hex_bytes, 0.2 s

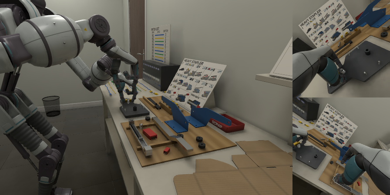R -86 182 778, 0 100 0, 93 0 36, 28, tips 22 25 153, 22 92 155, 9 54 93. L -110 341 1065, 0 100 0, -97 0 -23, 18, tips 21 -31 153, 23 -85 155, 8 -54 92. Camera 385, 0 30 96, 100 0 0

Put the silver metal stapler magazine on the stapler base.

800800800800800800C508008008008008008008008008008008007C0800800800D79800800800800800800800800800
